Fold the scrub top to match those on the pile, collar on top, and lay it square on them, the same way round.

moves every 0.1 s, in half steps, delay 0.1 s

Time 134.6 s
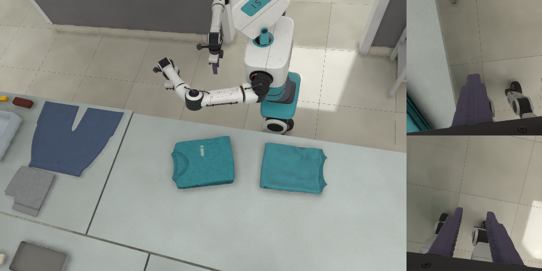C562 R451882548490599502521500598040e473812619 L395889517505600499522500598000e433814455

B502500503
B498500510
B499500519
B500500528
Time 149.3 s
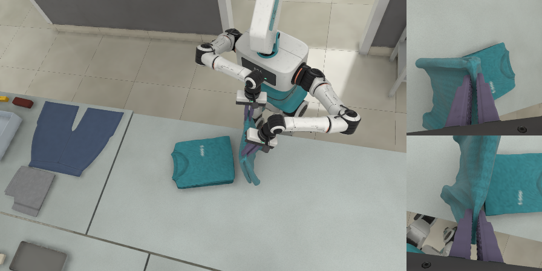C562 R494836435483598488402484511008e453785495 L488836389448585492415448509008e594803403

R465474516500494513500e496472527 L477474514500494513500
R463476516501494510500e495470531 L475476514499494511500
R464480518501494510500e492476528 L473480515501494510500
R463482516501496510500e488486521 L474482517501494510500
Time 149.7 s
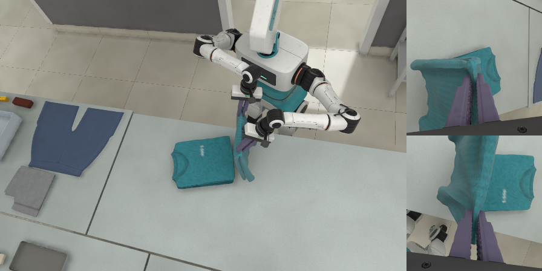C562 R487830438475596487403476506008e453778501 L483830392441580489419441505008e593802404

R465484516501496508500e487490519 L476484516501496508500
R468486517501496508500e490484527 L478488516501496508500
R470488516501496508500e495478529 L478490516501496508500
R471490516503496508500e494484525 L480490515501496508500
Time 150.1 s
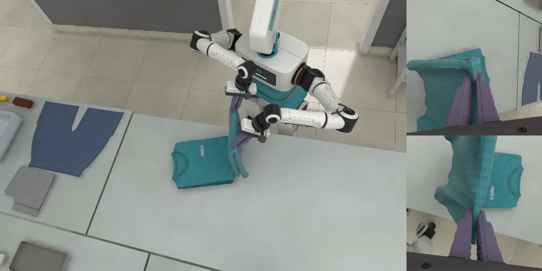C562 R479827442470594486405470502008e450775506 L477827396436576488423436502008e591800404

R475494513502496506500e489492518 L483492512500496506500
R485496507 L490496508
hold
L500500500
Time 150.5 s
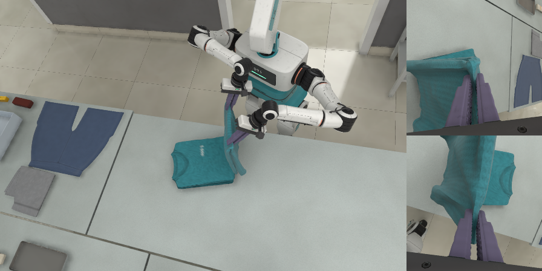C562 R474825445467593486406466500008e448772510 L474825399434574486426433500008e590799404

hold
hold
hold
R500500500
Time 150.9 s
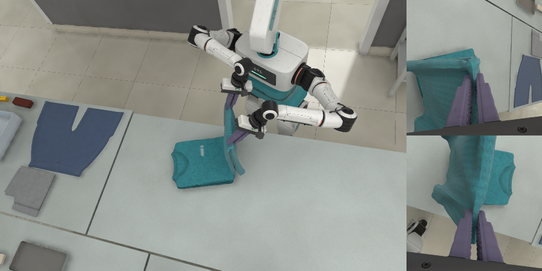C562 R474825445466593486406466500008e448772510 L474825399434574486426433500008e590799404

hold
hold
hold
hold
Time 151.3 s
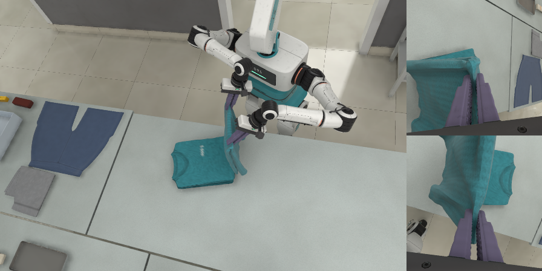C562 R474825444466593486406466500008e448772510 L474825399434574486426433500008e589799404

hold
hold
hold
hold
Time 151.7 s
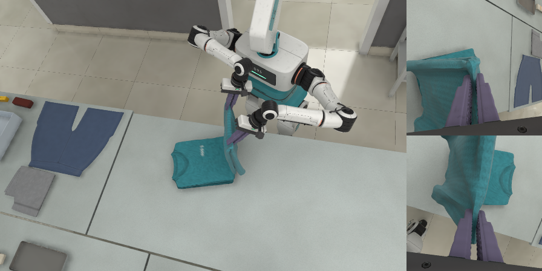C562 R474825445466593486406466500008e448772510 L474825399434574486426433500008e589799404

hold
hold
hold
hold
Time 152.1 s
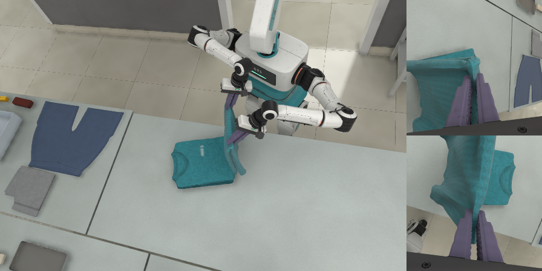C562 R474825445466593486406466500008e448772510 L474825399434574486426433500008e589799404

hold
B500500497
B500500486
B500500471
R496500501 L496500501 B500500461
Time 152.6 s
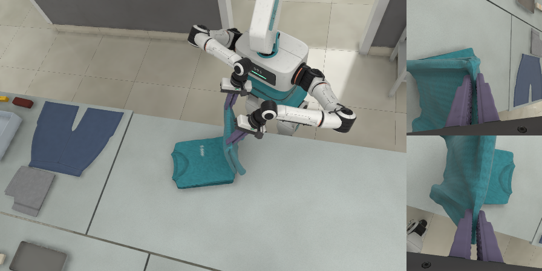C562 R473825445466593487406466501008e448772512 L472825400433574487426433501008e587799403

B500500464
B500500479
hold
R506498498 L505500496
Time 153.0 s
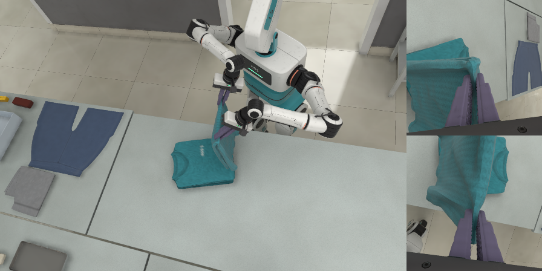C562 R464825453465593490406466511008e447772521 L459825407433574494426433508008e575799398

hold
hold
hold
hold
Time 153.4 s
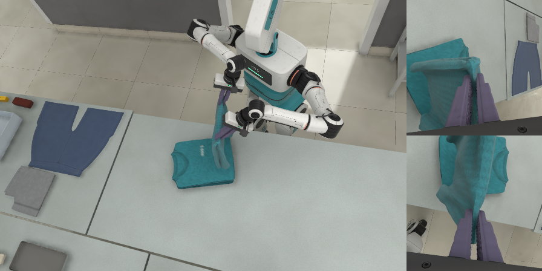C562 R465825452465593490407466510008e447772520 L460825406433574494426433508008e576799398

R500500500 L500498500
hold
hold
hold
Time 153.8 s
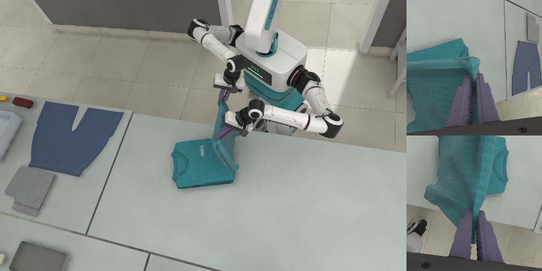C562 R465825452465593490407466510008e447772520 L460825406433574494426433508008e576799398

hold
hold
R485500494499498504500 L488500496499498503500
R469500489499496509500 L475500489500496506500
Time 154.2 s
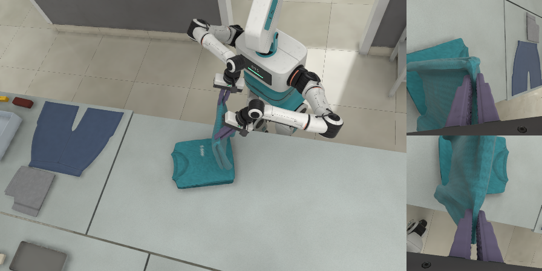C562 R465825452465593490407466510008e447772520 L460825406433574494426433508008e576799398

R460500488499496511500 L468502487501496508500
R458500487500496513500 L468500485499496509500
R455500485501494515500 L466500486499494509500
R453500486499494515500 L464500487499494509500
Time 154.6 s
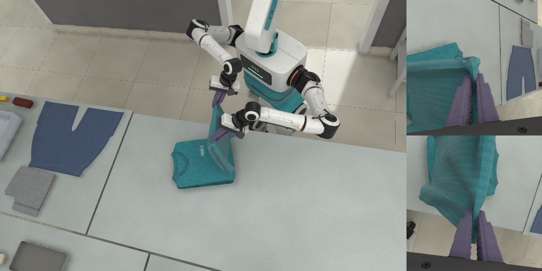C562 R456825449457590489410458507008e446773520 L453825403429570491430429506008e571799398

R449502485499494515500 L460500486499494511500
R447502486499494515500 L457500485499494511500
R444502485499494517500 L455502483499492511500
R443500485498492520500 L453502484500492513500
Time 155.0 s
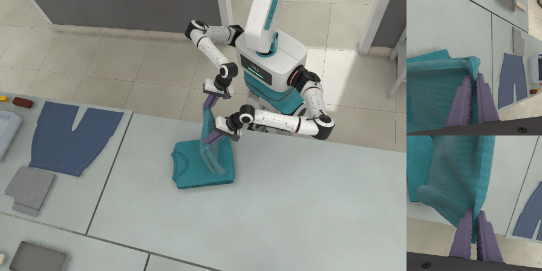C562 R446826446449585487414449504008e444774521 L445826401425566488434425503008e567800398

R443500485498492520500e492500509 L451502485498492513500
R441502486498492520500e492500509 L449502485498492513500
R439502486498492520500e489502510 L447502486500492513500
R437502487498492520500 L446504488500492513500
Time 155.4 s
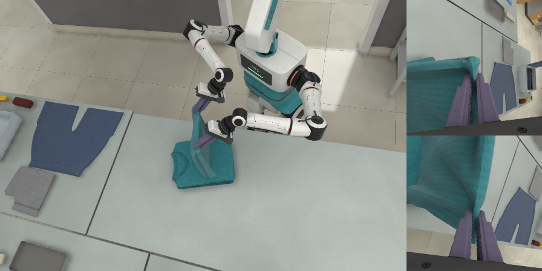C562 R433826443438577483422437499008e442775522 L434826397421559483440420500008e560801398

R437504489498494520500 L444502489498492513500e460500507
R438504491498496520500 L442504490498494513500e459500509
R436504492499496517500 L441504492497496511500
R435506494499498515500 L439506493499498511500
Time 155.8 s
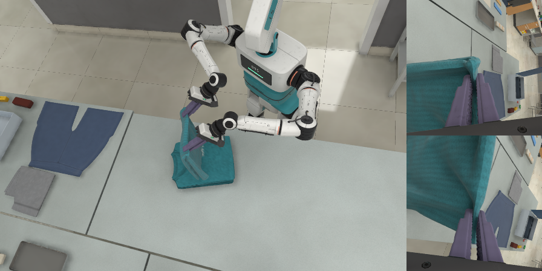C562 R419827440429567479432427497008e439777524 L421827395417551479448415497008e551801399

R436506496499500515500 L436506496499498511500
R436508498499498515500 L436508496499498511500
R438508497497498516500 L436508498497498511500
R438508497497500516500 L436508498497500511500
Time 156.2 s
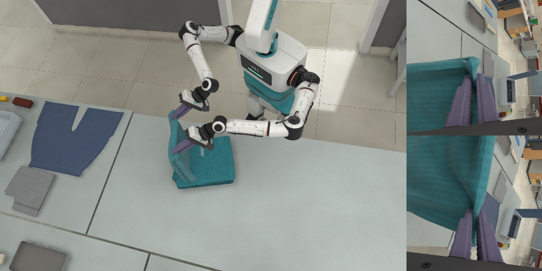C562 R404829439422559478441420496008e435779525 L407829394414545477454411497008e540804402

R441508499499500515500 L440510497499500511500
R442510498499498515500 L442510498499498511500
R447512499499498515500 L445510499497498511500
R447512499498498513500 L446510497497498509500e454516526
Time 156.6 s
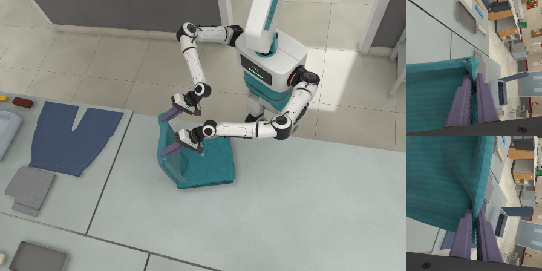C562 R391831439416549477450413497008e432782526 L393832393411539477461408498008e528809406

R448512496497498511500 L448512496499498509500
R448514496497498511500 L448512496499498511500
R451514497497498511500 L448514496499498511500
R453514499497498511500 L453514497499496509500
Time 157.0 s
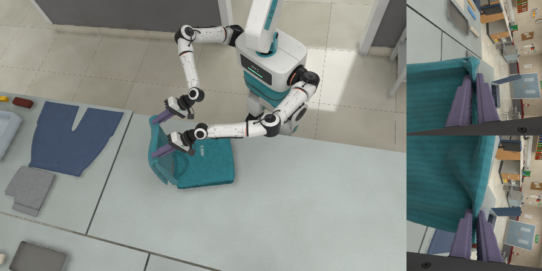C562 R377835438412540475459409498008e428787526 L380835393408531475468405498008e515816415

R460516499499498511500 L459516497499496509500
R468516498499498511500 L465516497499498509500
R476516497499498509500 L475516495499498509500
R483518499498498507500 L482516497498498507500
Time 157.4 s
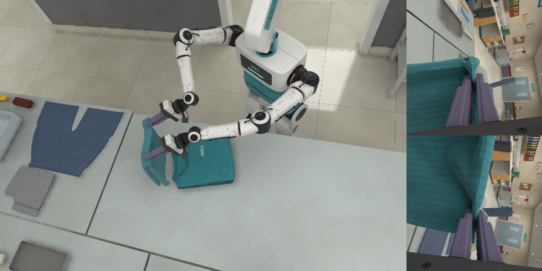C562 R370838438410534474466406498008e426789526 L372838392407527474473404498008e509820420

R489520499 L489520499
R494522500499500503500 L492522501
R496524499 L495524497
R496526501 L495524497
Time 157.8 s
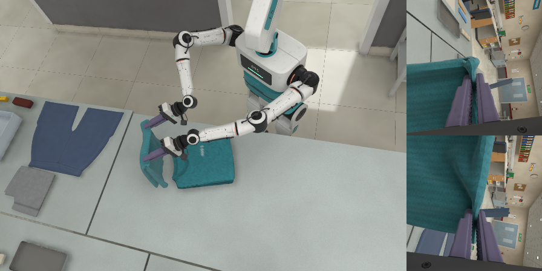C562 R367843438409530473469405499008e425792525 L369843392407524473475403499008e506825424

R498524501 L496524499
R498524501 L496524501
R497522499 L497522499
R497520499 L499522498
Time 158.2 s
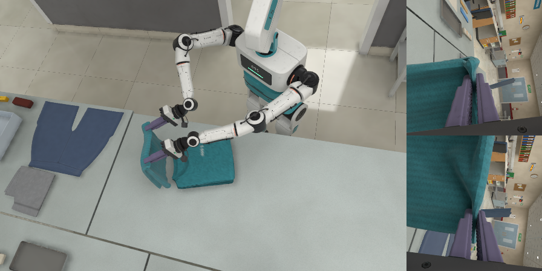C562 R366848438409530473469405499008e424795524 L368848392407524473475403499008e505828425

R500520500 L500520500
R501520502 L498518501
hold
R500502500
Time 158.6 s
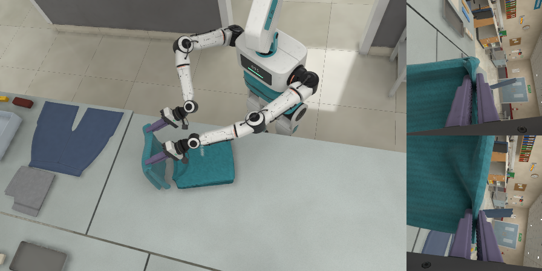C562 R366853438409530473469405499008e424798522 L368853392407524473475403499008e504831426

hold
hold
L499500498
hold
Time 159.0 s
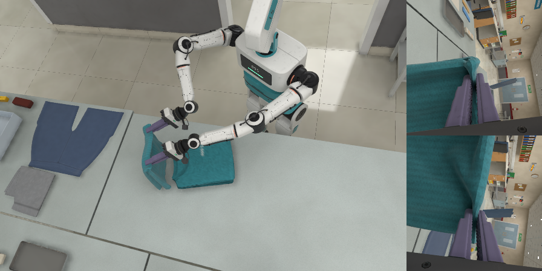C562 R365853438409530473469405499008e424798522 L368853392407524473475403499008e504831426

hold
hold
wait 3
R511502501 L509504501
R520504502 L517506501e524500469
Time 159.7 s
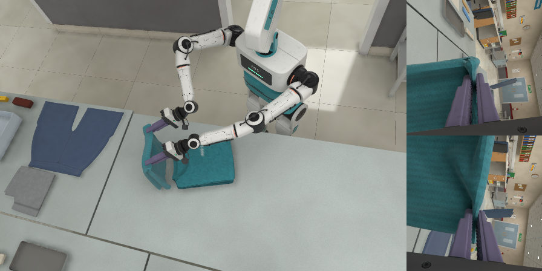C562 R366853438409530473469405499008e424798522 L368854392407524473475403499008e504831427

R523506501502502499500 L523504499502500499500e527496466
R523506501501502497500 L523504501502502499500e527502466
R526508502501502497500 L525506500e531508467
R526508502501502497500 L528506501499502498500e529508467
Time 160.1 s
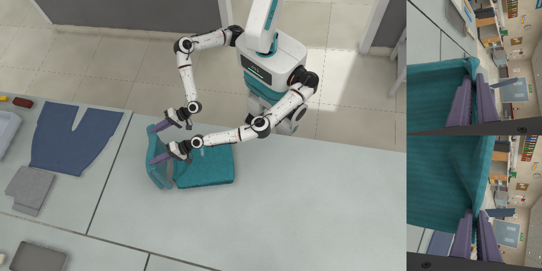C562 R372855438409532474467406498008e425798521 L374855392407525473475403498008e511832417

R528506501 L530506501501502497500
R530508503501502497500 L530510503501504497500
R532508502501502496500 L530510503e533516472
R532508502501502496500 L532508502501502497500e534518474
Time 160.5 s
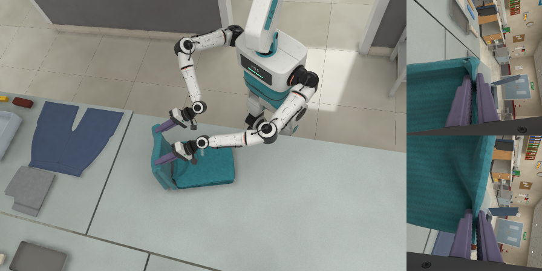C562 R377857438409534475465406498008e426797519 L380857393407527475473404499008e517833412

R535510503501504496500 L534508501501502497500
R537510503501504496500 L536510501501504496500
R539510502502502493500 L537512503501504496500
R539510502502502493500 L539510502503502495500
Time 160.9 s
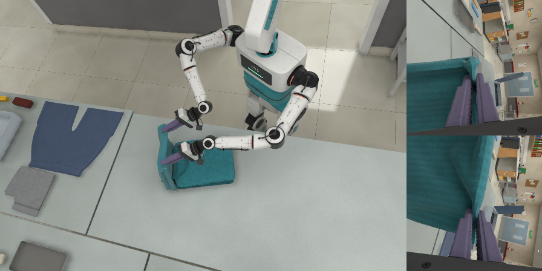C562 R385859439410538477462408498008e428797517 L388859393407529477470405499008e524835406

R539510502502504493500 L539510502502502493500
R541510503502504493500 L540510501502504493500
R541512503502502493500 L541512503503504495500e535486480
R541514503502502493500 L541514503500504494500e536486482
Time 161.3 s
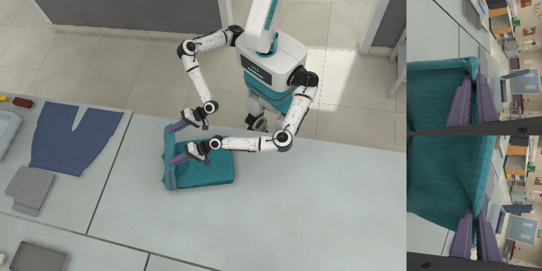C562 R394861439412543480456410498008e430796515 L397862393408534479466406498008e532834402

R543516503502504493500 L541514503500504494500
R543516503502504493500 L543516503503502495500
R542518501502502493500 L542518501503502495500
R541520503502502493500 L541520503501504496500
